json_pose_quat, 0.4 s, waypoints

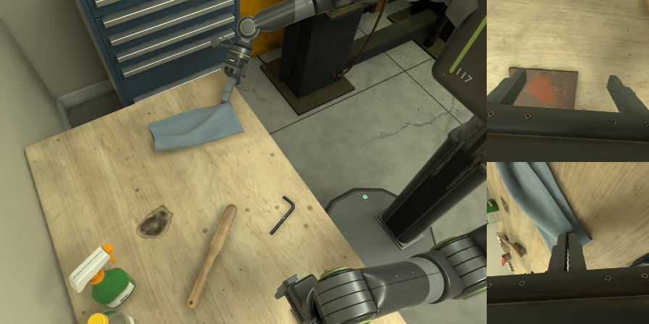R 455 -505 36, 62 45 -64, -52 -38 -77, 3. L 641 140 172, 16 -5 -99, 0 -100 5, 110. Camera 773 162 892, -25 -44 -86, -87 49 0
{"right": {"position": [0.455, -0.505, 0.036], "rotation": [0.377, -0.808, 0.410, -0.193], "gripper": 0.003}, "left": {"position": [0.641, 0.140, 0.172], "rotation": [0.023, 0.996, -0.001, 0.082], "gripper": 0.110}}

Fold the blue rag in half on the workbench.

{"right": {"position": [0.455, -0.505, 0.034], "rotation": [0.377, -0.807, 0.411, -0.192], "gripper": 0.014}, "left": {"position": [0.641, 0.140, 0.171]}}
